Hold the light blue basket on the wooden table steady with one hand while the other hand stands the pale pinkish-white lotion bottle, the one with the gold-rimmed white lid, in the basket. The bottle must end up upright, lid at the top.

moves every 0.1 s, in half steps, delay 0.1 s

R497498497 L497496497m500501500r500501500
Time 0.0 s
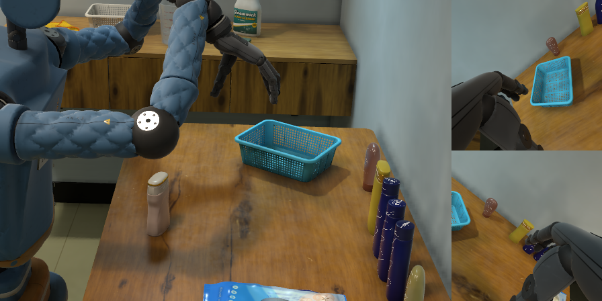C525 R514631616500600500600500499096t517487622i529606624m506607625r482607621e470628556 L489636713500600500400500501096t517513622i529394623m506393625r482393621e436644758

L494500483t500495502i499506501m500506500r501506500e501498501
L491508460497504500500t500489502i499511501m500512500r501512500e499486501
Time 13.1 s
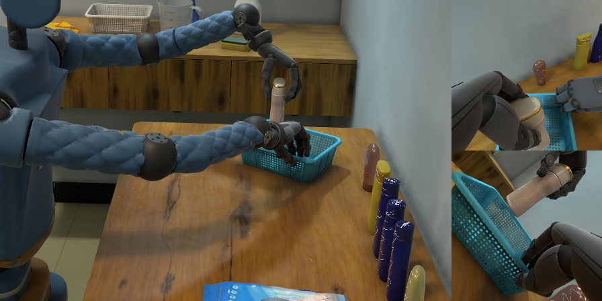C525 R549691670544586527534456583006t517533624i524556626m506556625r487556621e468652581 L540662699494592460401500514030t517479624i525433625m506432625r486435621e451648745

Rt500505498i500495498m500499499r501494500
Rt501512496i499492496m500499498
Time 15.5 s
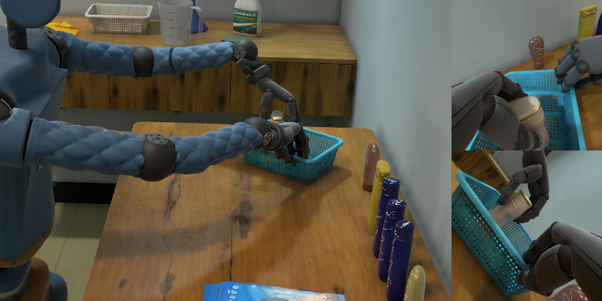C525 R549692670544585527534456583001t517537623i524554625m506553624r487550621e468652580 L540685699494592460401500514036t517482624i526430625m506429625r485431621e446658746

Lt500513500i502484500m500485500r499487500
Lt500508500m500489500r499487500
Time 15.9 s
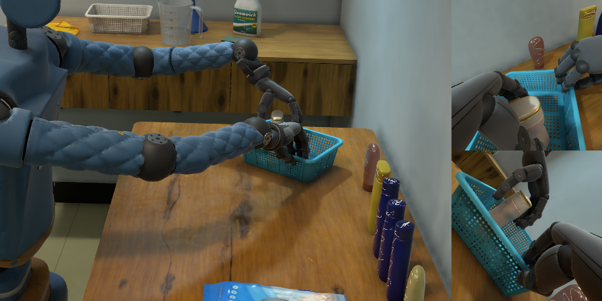C525 R549692670544585527534456583001t517537623i524554625m506553624r487550621e468652580 L540685699494592460401500514063t517494624i527414625m506414625r484417621e446658746

L499484499
L499462499
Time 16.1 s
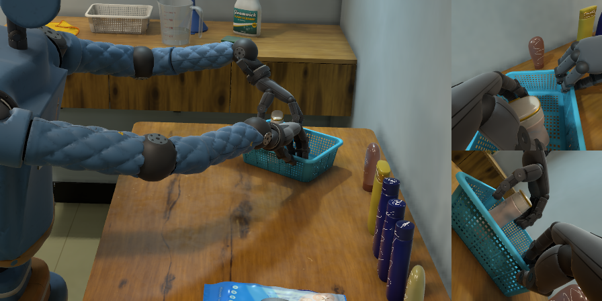C525 R549692670544585527534456583001t517537623i524554625m506553624r487550621e468652580 L540685699494592460401500514066t517495624i527412625m506412625r484412621e446658746

L497436497
L496412499
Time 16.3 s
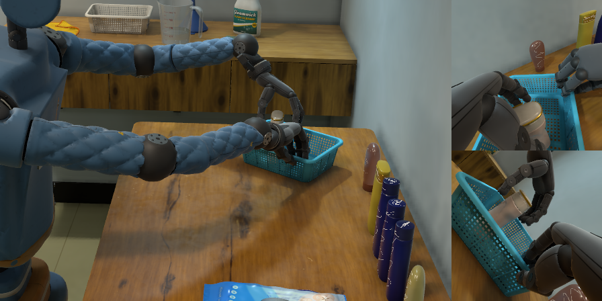C525 R549692670544585527534456583001t517537623i524554625m506553624r487550621e468652580 L540680699494592460401500514066t517495624i527412625m506412625r484412621e447657746

L482404502
L456414507
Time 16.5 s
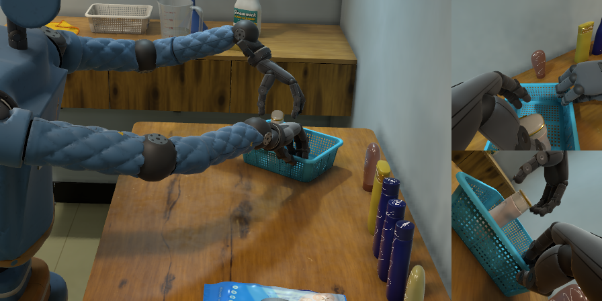C525 R549692670544585527534456583001t517537623i524554625m506553624r487550621e468652580 L540670699494592460401500514066t517495624i527412625m506412625r484412621e448653746

L434430516e468474538
L421448521
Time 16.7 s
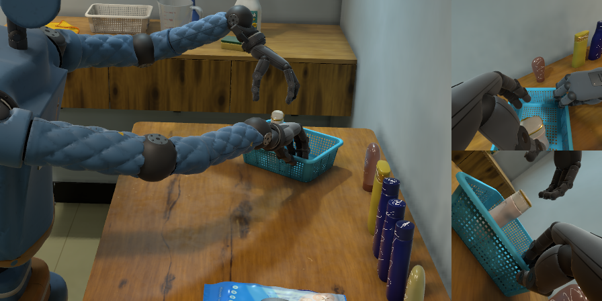C525 R549692670544585527534456583001t517537623i524554625m506553624r487550621e468652580 L536663700494592460401500514066t517495624i527412625m506412625r484412621e447650748

L427464518
R494496497 L445476513
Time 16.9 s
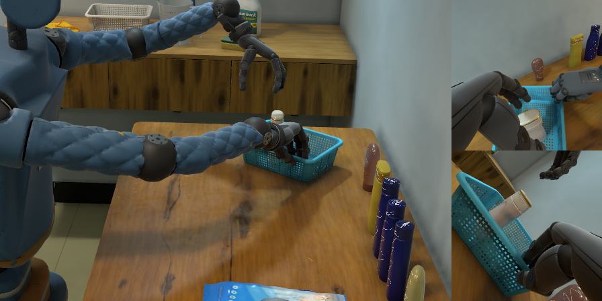C525 R549692670544585527534456583001t517537623i524554625m506553624r487550621e468652580 L528657702495592460401500514066t517495624i527412625m506412625r484412621e441647754

L466484506
L484492502
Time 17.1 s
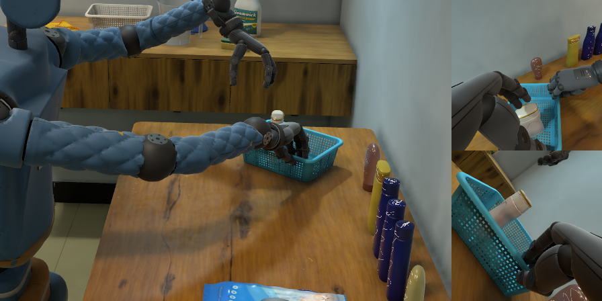C525 R549692670544585527534456583001t517537623i524554625m506553624r487550621e468652580 L521655704495592460401500514066t517495624i527412625m506412625r484412621e437646757

hold
hold
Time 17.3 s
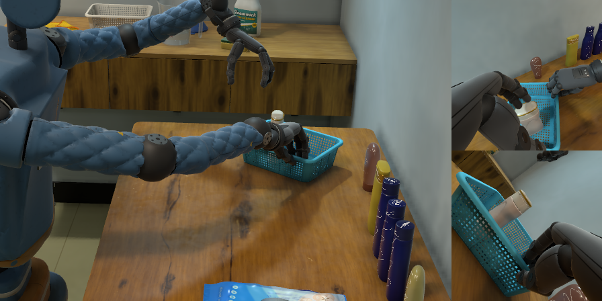C525 R549692670544585527534456583001t517537623i524554625m506553624r487550621e468652580 L520654705495592460401500514066t517495624i527412625m506412625r484412621e436646758

hold
Rt500509497i499493497m500499500r500497498
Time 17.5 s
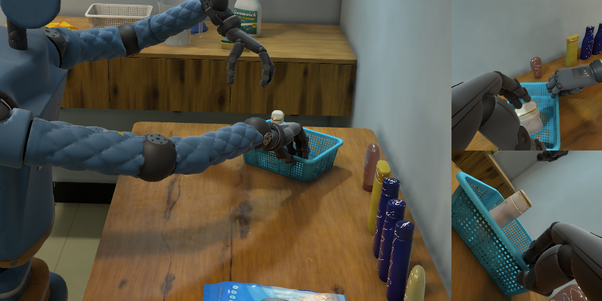C525 R549692670544585527534456583001t517537623i524554625m506553624r487550621e468652580 L520654705494592460401500514066t517495624i527412625m506412625r484412621e436646758

Rt500501500i500499500m500499500r500499500
Rt500499500i500501500m500501500r500501500
Rt500499500i500502500m500502500r500502500
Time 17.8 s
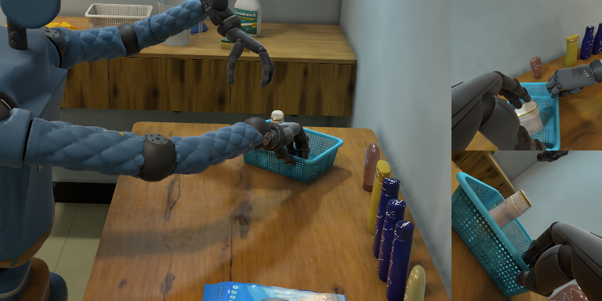C525 R549692670544585527534456583002t517535624i524555626m506553624r487551622e468652580 L520654705494592460401500514066t517495624i527412625m506412625r484412621e436646758

Rt500499500i500502500m500503500r500503500
Rt500498500i500503500m500504500r500503500
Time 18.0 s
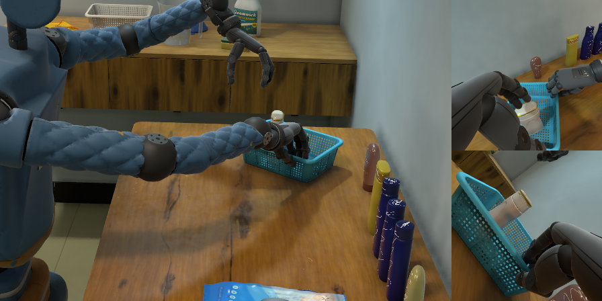C525 R549692670544586527534456583005t517534624i524556625m506555624r487552621e468652580 L520654705494592460401500514066t517495624i527412625m506412625r484412621e436646758

Rt500492499i501511499m500509500r499507499
Rt500486500i501514500m500512500r498518500
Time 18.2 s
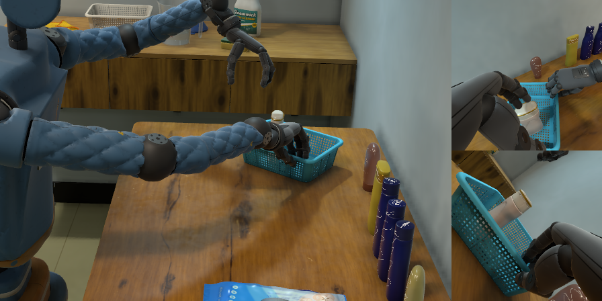C525 R549692670544586527534456583006t517534624i524557626m506556624r487553622e468652580 L520654705494592460401500514066t517495624i527412625m506412625r484412621e436646758

Rt500483500i501515499m500518500r498522500
Ri501512500m500514501r499516500
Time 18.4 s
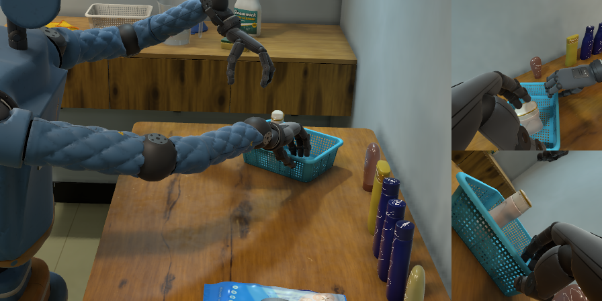C525 R549692670544586527534456583025t517525623i525567625m506565624r486564621e468652580 L520654705494592460401500514066t517495624i527412625m506412625r484412621e436646758

Rt499495500r499509500
L497496497
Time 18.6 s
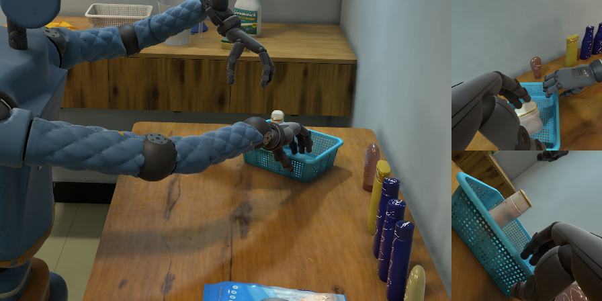C525 R549692670544586527534456583041t517517624i526574625m506575624r485575621e468652580 L520654705494592460401500514066t517495624i527412625m506412625r484412621e436646758

Rm500501500r500502500
hold
R493484496
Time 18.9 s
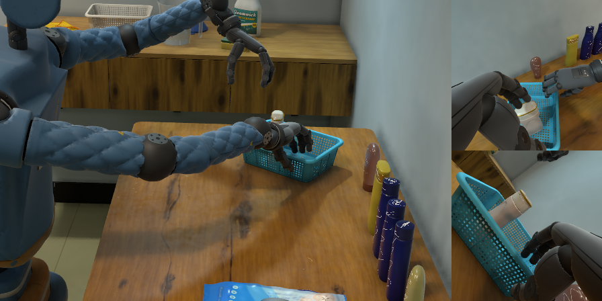C525 R549692670544586527534456583043t517517623i526576625m506576625r485577621e468652580 L520654705494592460401500514066t517495624i527412625m506412625r484412621e436646758

R491460494
R489432489
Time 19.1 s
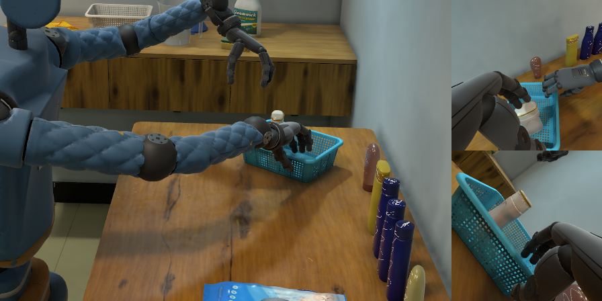C525 R549691670544586527534456583043t516517623i526576625m506577625r485577621e468651580 L520654705494592460401500514066t517495624i527412625m506412625r484412621e436646758

R484410479
R473406465e512448442
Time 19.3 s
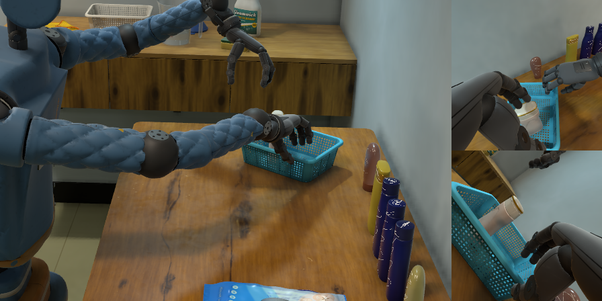C525 R548684669544585527534456583043t516517623i526576625m506577625r485577621e470648577 L520654705494592460401500514066t517495624i527412625m506412625r484412621e436646758

R460420449
R457440444
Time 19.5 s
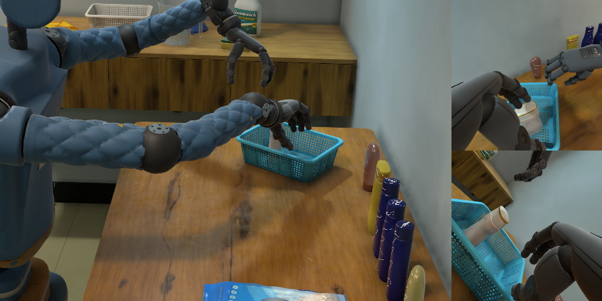C525 R547676667544585527534456583043t516517623i526577625m506577625r485577621e471642570 L520654705494592460401500514066t517495624i527412625m506412625r484412621e436646758

R466458455
R476476473
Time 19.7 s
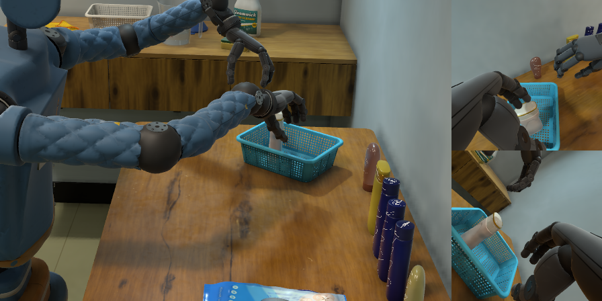C525 R541667660545585527534456583043t516517623i526577625m506577625r485577621e471638561 L520654705494592460401500514066t517495624i527412625m506412625r484412621e436646758

R489490489
R496496496
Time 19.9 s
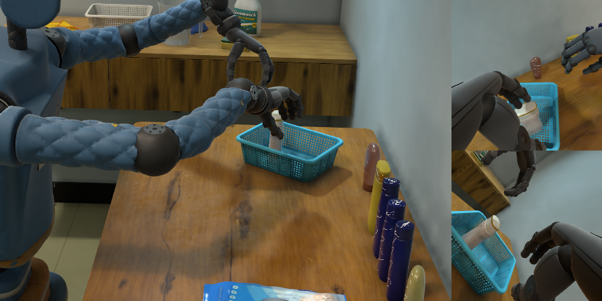C525 R539664657545585527534456583043t516517623i526577625m506577625r485577621e471637557 L520654705494592460401500514066t517495624i527412625m506412625r484412621e436646758

hold
R496496499
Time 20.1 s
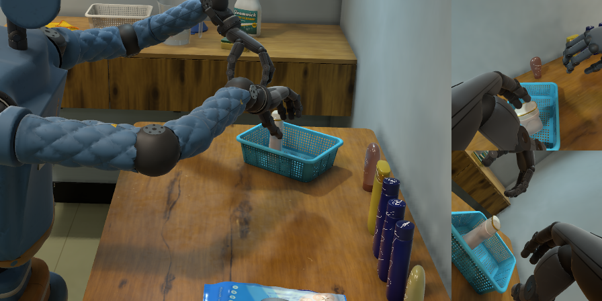C525 R539664657544585527534456583043t516517623i526577625m506577625r485577621e471637557 L520654705494592460401500514066t517495624i527412625m506412625r484412621e436646758

hold
hold
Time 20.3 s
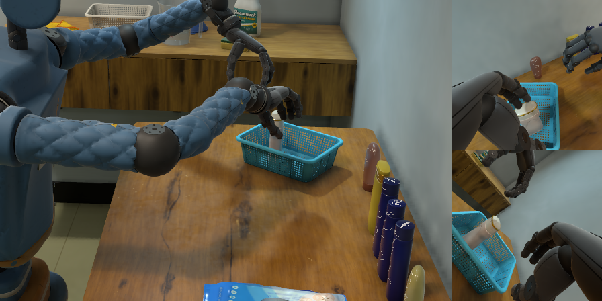C525 R539664657544586527534456583043t516517623i526577625m506577625r485577621e471637556 L520654705494592460401500514066t517495624i527412625m506412625r484412621e436646758

hold
hold
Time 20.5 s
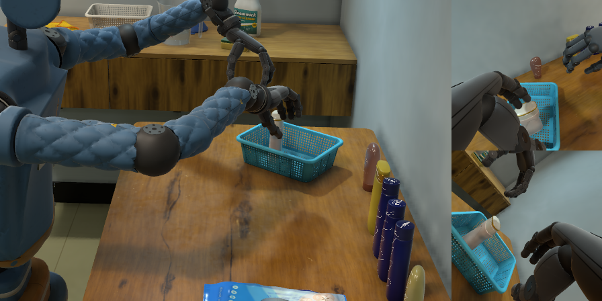C525 R539664657544586527534456583043t516517623i526577625m506577625r485577621e471637557 L520654705494592460401500514066t517495624i527412625m506412625r484412621e436646758

hold
hold
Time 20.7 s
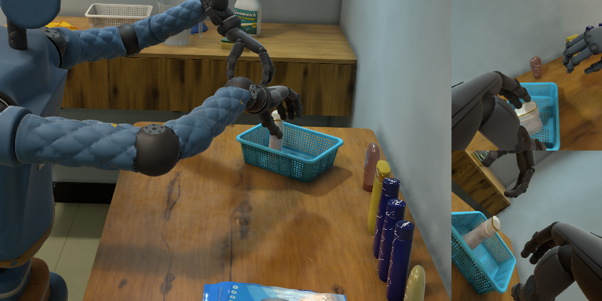C525 R539664657544586527534456583043t516517623i526577625m506577625r485577621e471637557 L520654705494592460401500514066t517495624i527412625m506412625r484412621e436646758

hold
hold
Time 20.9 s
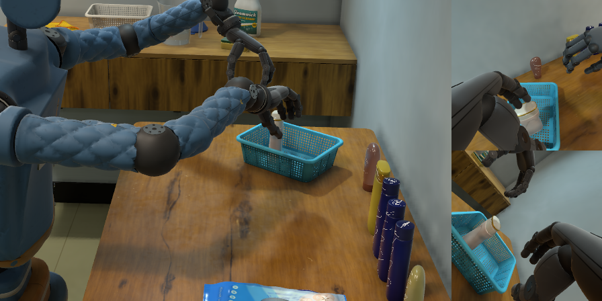C525 R539664657544586527534456583043t516517623i526577625m506577625r485577621e471637557 L520654705494592460401500514066t517495624i527412625m506412625r484412621e436646758

done
